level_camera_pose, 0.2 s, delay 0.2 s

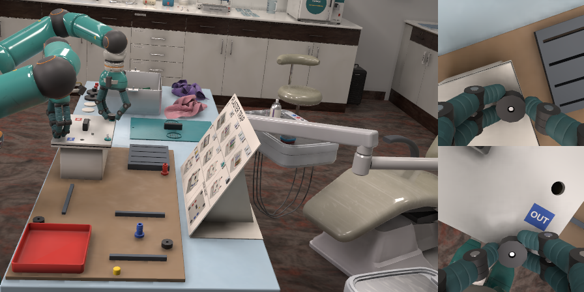R -408 571 1445, 0 100 -1, 63 0 -78, 15, tips 0 -18 144, 12 14 146, -12 15 146. L -285 571 1630, -1 100 1, 97 1 -26, 17, tips 0 19 145, 12 -13 146, -12 -15 146. Base. Camera 720, 4 37 93, 99 -10 0
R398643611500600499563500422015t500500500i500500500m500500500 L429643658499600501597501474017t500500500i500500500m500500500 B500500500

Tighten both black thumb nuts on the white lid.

R398642612500600501476501403000t500526486i500477489m500477489 L428643656499600500546500411002t500472485i500523489m500524488
